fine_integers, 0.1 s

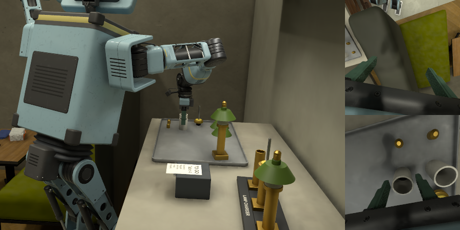R 492 -197 870, 0 0 -100, 87 50 0, 57. L 353 249 1213, 0 0 -100, 0 100 0, 110. Base. Camera -955 -1035 1382, 81 51 -28, 54 -84 4
49157,-19687,87024,-15677,-27203,-36,5679,35340,24891,121282,0,31413,1,11000,0,0,0

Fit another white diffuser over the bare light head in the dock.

49099,-19656,86409,-15673,-27210,-45,5679,35354,24899,121253,-1,31413,0,11000,3,2,0
